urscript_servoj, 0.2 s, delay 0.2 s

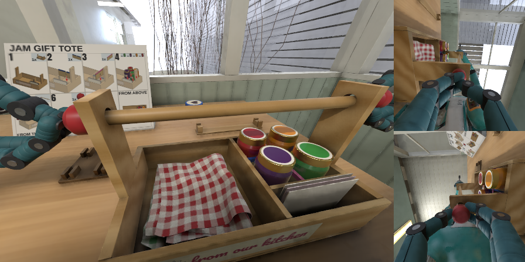R joints 42 90 -69 88 9 84 -126, 346 -315 177, -1 100 0, 0 0 -100, 19, tips 0 -18 144, 12 18 146, -12 19 146. L joints 25 67 -36 115 -22 47 -97, 340 105 176, 0 -100 -1, 0 -1 100, 0, tips 0 0 142, 12 1 144, -12 1 144. Torso joints 489. Base. Head -10 30. Camera 197 -16 232, 85 -15 -50, -17 -99 0
servoj([0.7291, 1.5738, -1.2012, 1.5439, 0.1541, 1.4710, -2.1904]) # right
rq_move(216) # right
set_thumb([0.000, -0.018, 0.144]) # right
set_index([0.012, 0.018, 0.146]) # right
set_middle([-0.012, 0.019, 0.146]) # right
servoj([0.4301, 1.1698, -0.6215, 2.0031, -0.3814, 0.8155, -1.6931]) # left
rq_move(255) # left
set_thumb([0.000, 0.000, 0.142]) # left
set_index([0.012, 0.001, 0.144]) # left
set_middle([-0.012, 0.001, 0.144]) # left
set_torso([0.489])
set_base([0.000, 0.000, 0.0000])
set_head([-0.1731, 0.5224])

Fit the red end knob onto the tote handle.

servoj([0.7293, 1.5728, -1.1992, 1.5558, 0.1537, 1.4584, -2.1900]) # right
rq_move(246) # right
set_thumb([0.000, 0.009, 0.131]) # right
set_index([0.012, -0.005, 0.136]) # right
set_middle([-0.012, -0.005, 0.135]) # right
set_thumb([0.000, -0.021, 0.126]) # left
set_index([0.012, 0.019, 0.133]) # left
set_middle([-0.012, 0.019, 0.133]) # left
set_base([0.000, 0.000, 0.0001])
set_head([-0.1746, 0.5224])
